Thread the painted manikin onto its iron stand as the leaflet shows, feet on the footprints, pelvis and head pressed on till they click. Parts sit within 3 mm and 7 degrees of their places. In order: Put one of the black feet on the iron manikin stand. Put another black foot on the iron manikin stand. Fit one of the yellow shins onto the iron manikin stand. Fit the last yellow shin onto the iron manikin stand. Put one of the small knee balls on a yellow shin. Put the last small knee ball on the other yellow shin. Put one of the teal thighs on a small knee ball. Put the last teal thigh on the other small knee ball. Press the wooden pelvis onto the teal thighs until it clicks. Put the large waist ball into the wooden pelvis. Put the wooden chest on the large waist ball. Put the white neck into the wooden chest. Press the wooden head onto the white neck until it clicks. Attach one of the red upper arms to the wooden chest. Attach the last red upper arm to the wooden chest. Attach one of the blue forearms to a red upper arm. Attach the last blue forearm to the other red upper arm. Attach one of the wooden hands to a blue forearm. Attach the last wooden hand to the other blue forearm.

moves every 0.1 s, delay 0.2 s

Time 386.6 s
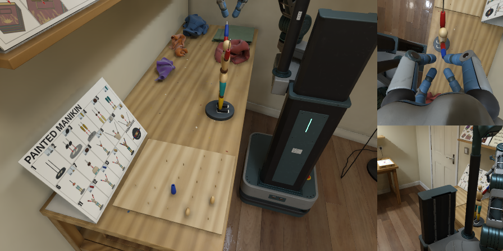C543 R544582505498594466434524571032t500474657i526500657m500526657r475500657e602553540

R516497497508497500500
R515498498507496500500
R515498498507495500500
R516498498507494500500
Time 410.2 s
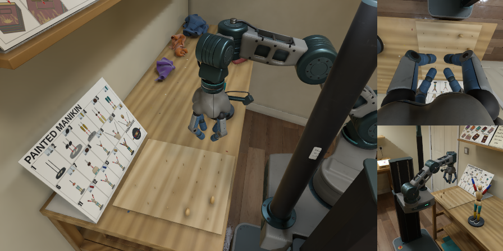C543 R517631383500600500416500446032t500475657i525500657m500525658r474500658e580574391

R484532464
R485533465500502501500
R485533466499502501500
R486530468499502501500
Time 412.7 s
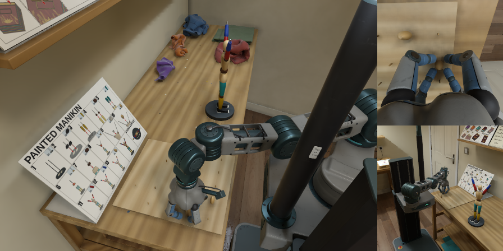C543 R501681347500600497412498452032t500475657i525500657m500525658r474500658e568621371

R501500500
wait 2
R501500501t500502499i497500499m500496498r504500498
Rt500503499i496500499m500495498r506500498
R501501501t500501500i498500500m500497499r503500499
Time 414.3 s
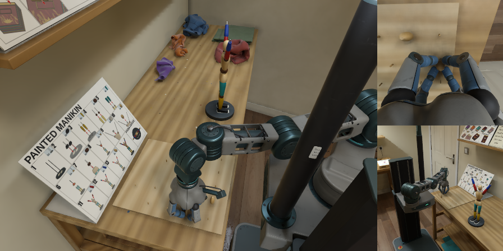C543 R501681347500600497412498452019t500481657i519500657m500519657r482500657e568622371

Rt500501499i497500498m500498498r503500498
Rm500498498
hold
Rt500501499r502500499
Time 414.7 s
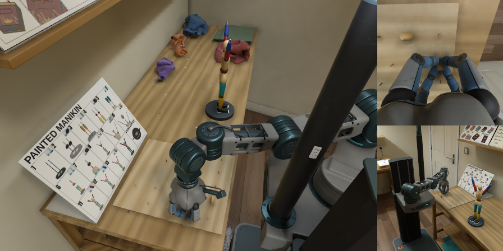C543 R501681347500600497412498452016t500483658i517500658m500518657r483500658e568622371

hold
hold
R500497500
R501493500
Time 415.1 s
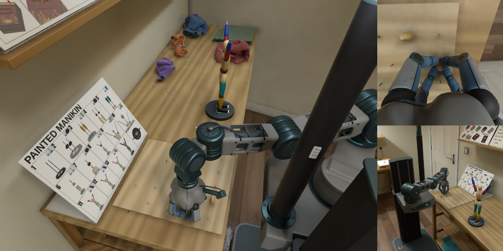C543 R501681347500600497412498452016t500482657i517500657m500518657r483500657e568622371

R501491500
R501491500
R501491501501500501500
R502491503
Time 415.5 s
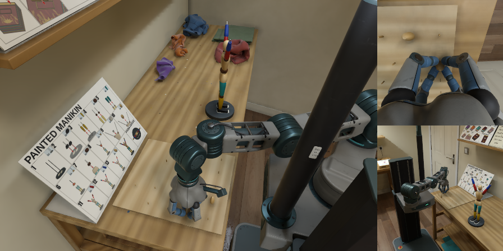C543 R502678347500600497412498452016t500482657i517500657m500518657r483500657e568619371

R502489506500499500500r503500499
R502485510500499499500
R503479514501498499500
R505474516502498499500
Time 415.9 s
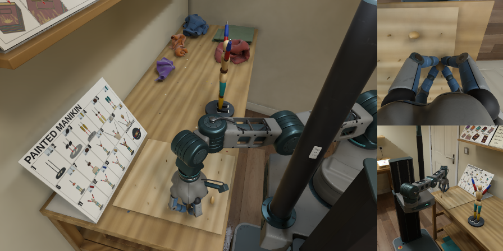C543 R502673350499600498413498451016t500482657i517500657m500518657r483500657e569615372

R507470519502498500500e501476511
R508468521502497500500
R508465524502497499500e500466515
R508461522502497499500e498461516
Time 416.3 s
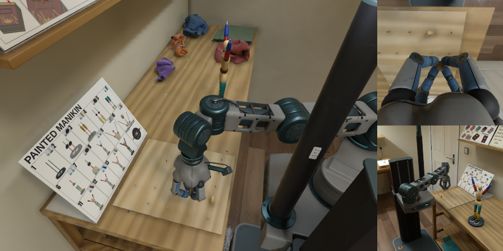C543 R504662356499600500414499449016t500482657i517500657m500518657r483500657e570609374

R507462522502498499500
R507463523502498499500
R509463525501497499500
R511463527502497499500
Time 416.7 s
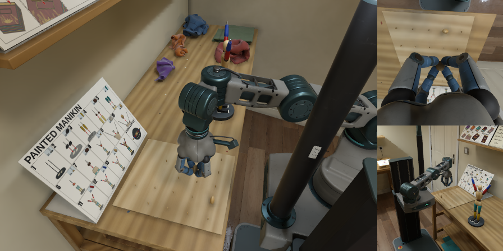C543 R507647366499600503416501446016t500482657i517500657m500518657r483500657e571594380

R512462527502497499500
R511461526502497499500
R509462525502497499500
R508464525502497499500
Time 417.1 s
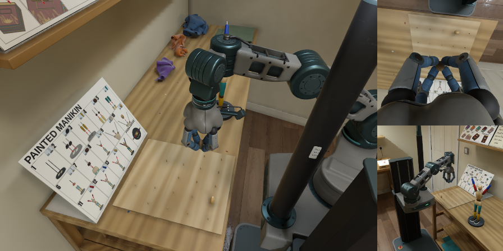C543 R512628379499600506419503441016t500482657i517500657m500518657r483500657e577576387

R508466524502497499500
R509467523502498499500
R509470524503498499500
R511473527503498499500
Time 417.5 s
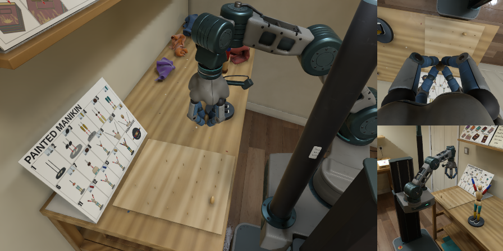C543 R515615388500600508421505438016t500482657i517500657m500518657r483500657e580566391

R512475529504498500500
R513477530505499500500
R512480529505499499500
R511482529504499499500
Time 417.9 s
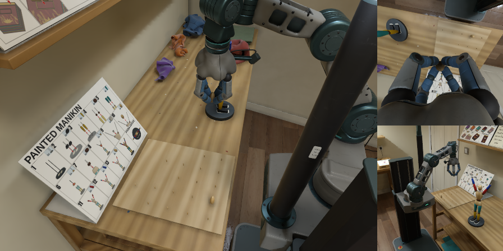C543 R520604400500599513423508436016t500482657i517500657m500518657r483500657e585558394

R511484530504499499500
R512485530504500500500
R513485529505500500500
R514485529505499500500i499500500
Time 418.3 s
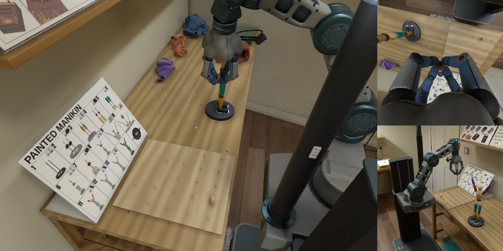C543 R525597412501598518424513436016t500482657i517500657m500518657r483500657e588556397

R513486529504499499500
R511487530504499499500
R510487530504499499500
R512486530504499500500
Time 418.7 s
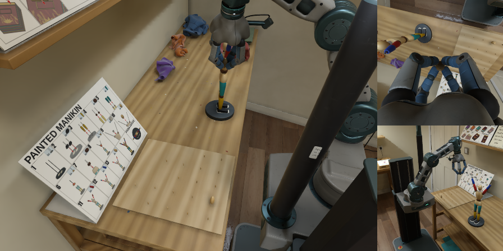C543 R530591425501597524425517436016t500482657i518500657m500518657r483500657e590555401

R512486529505500500500
R512486527505500500500
R509489525505499500500
R508492524505499499500
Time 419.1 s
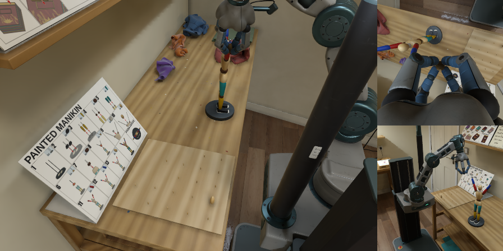C543 R535585438501595530426521436016t500482657i518500657m500518657r483500657e591555404

R506495523505500499500
R503497520506500500500
R502498517506500500500
R502499514505500500500
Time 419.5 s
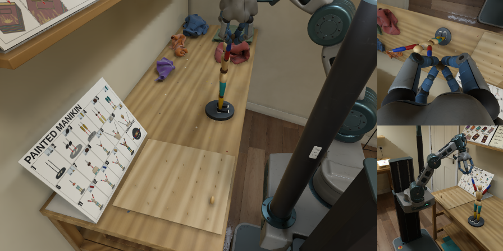C543 R538582448501593536427525437016t500482657i518500657m500518657r483500657e591555408

R500500511505500500500
R500500509504500500500
R501502505503500500500
R501503503
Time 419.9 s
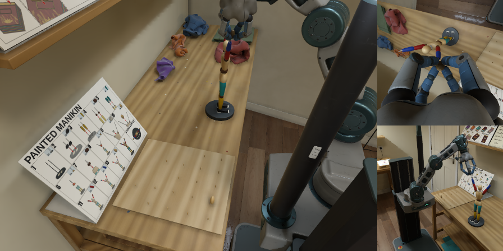C543 R538581454501590543427530439016t500482657i518500657m500518657r483500657e589558411

hold
R500501500
hold
hold
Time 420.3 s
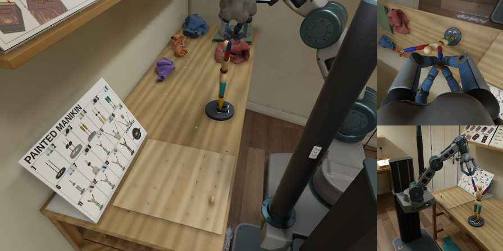C543 R538582455501590545426531440016t500482657i518500657m500518657r483500657e589559412

hold
Rt500501500i497500499
R500499500
R499499500
Ri498500499
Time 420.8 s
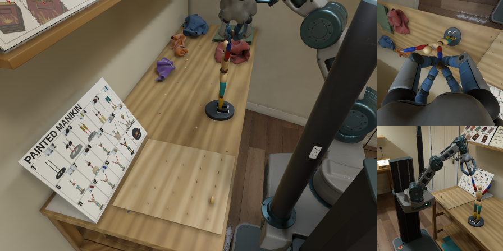C543 R538582455501590544426531440016t500482657i517500657m500518657r483500657e589559412

hold
hold
R500501500
R500503501501500499500
R499504501
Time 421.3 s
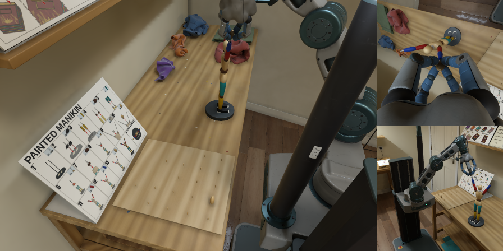C543 R538582455501590545426531440016t500482657i517500657m500518657r483500657e589559412

R499504501501501500500
R500504501501501500500
R500504501
R500503501e499497501
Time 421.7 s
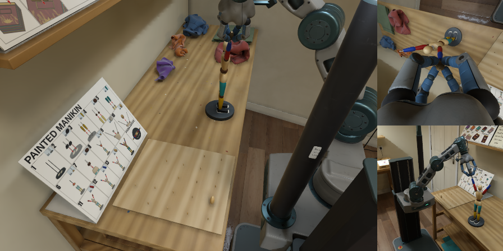C543 R538584456502589546426532441016t500482657i517500657m500518657r483500657e588560412

R500503501501500499500
R500503501
R500504501
R500504502
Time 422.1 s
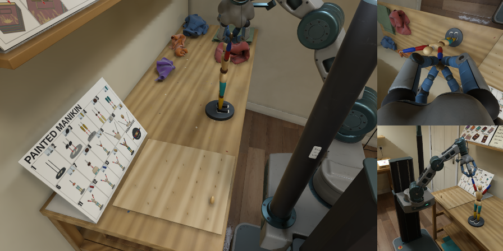C543 R538585456503588547427534441016t500482657i517500657m500518657r483500657e587560412

R500504502501500500500e500499501
hold
hold
hold
